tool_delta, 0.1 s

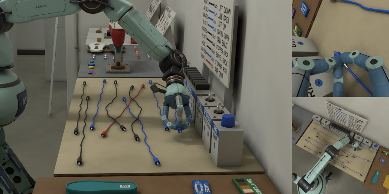R 117 513 1456, 6 65 -76, -5 76 65, 3, tips 0 -5 140, 11 2 143, -11 2 143. Base. Camera 1344, 1 28 96, 100 -2 0

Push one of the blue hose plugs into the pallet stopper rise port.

R502498498500500500497t500506496i479493487m521493487 B500500500
